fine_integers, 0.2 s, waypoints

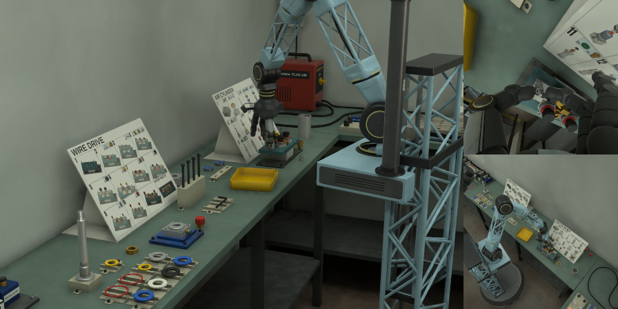R 576 -106 93, 4 -6 -100, 72 -69 7, 18, tips 0 -23 157, 30 103 172, 0 19 160, -30 104 171. Base. Camera -812 2098 809, 55 -78 -28, -82 -57 -1
57629,-10617,9342,28260,11951,196,1799,0,-2278,15675,3034,10321,17190,0,1851,15970,-3034,10430,17116,0,0,0

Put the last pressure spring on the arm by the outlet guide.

57089,-11227,11830,28639,11237,137,2709,0,-2678,15775,3034,11921,16190,0,2376,15966,-3034,12130,15916,-1,-12,1
